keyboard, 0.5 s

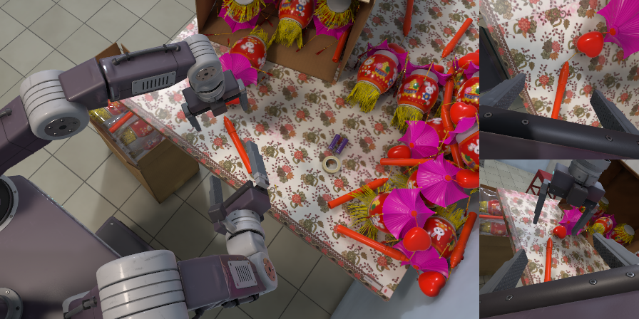R 12 813 291, -12 43 90, 62 -67 40, 110. L -18 886 445, 13 99 8, 91 -15 39, 110. Camera 1742, 3 94 35, 100 -3 0

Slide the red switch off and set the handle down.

esc
